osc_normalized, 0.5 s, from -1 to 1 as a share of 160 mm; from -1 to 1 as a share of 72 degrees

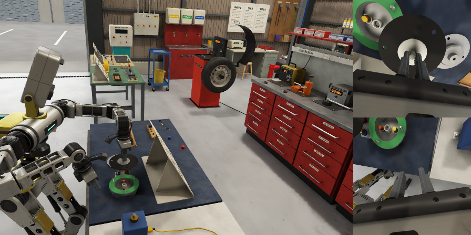R 405 -243 176, 20 31 -93, 65 -76 -12, 29. L 456 43 127, -1 1 -100, -50 86 1, 13. Base. Camera 741 -1073 886, -2 91 -41, 100 5 6

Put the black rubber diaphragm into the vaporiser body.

[0.000, 0.000, 0.000, 0.000, 0.000, 0.000, 0.46, 0.135, -0.505, -0.002, -0.003, -0.001, -0.126, 0.86, 0.000, 0.000, 0.000]
